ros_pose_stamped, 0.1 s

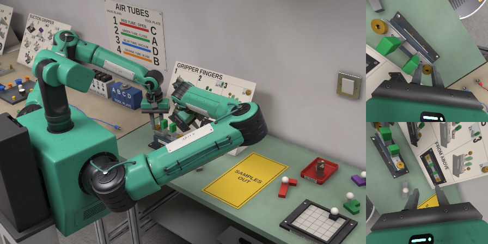R 597 -12 192, 53 24 -81, 85 -15 51, 43. L 561 225 86, 0 0 -100, -68 73 0, 24. Base. Camera -463 -1254 1128, 54 68 -50, 76 -64 -6
right_pose: {position: {x: 0.5969, y: -0.0118, z: 0.1916}, orientation: {x: 0.700, y: 0.645, z: 0.293, w: 0.097}}
right_gripper: {position: 0.0432}
left_pose: {position: {x: 0.5614, y: 0.2247, z: 0.0860}, orientation: {x: -0.365, y: 0.931, z: 0.000, w: 0.002}}
left_gripper: {position: 0.0238}
base: {forward: 0.0000, left: 0.0000, turn_left: 0.000}

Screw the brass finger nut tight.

right_pose: {position: {x: 0.5971, y: -0.0114, z: 0.1915}, orientation: {x: 0.700, y: 0.645, z: 0.293, w: 0.097}}
left_pose: {position: {x: 0.5613, y: 0.2250, z: 0.0859}, orientation: {x: -0.358, y: 0.934, z: 0.000, w: 0.003}}
left_gripper: {position: 0.0000}
base: {forward: 0.0000, left: 0.0001, turn_left: 0.000}
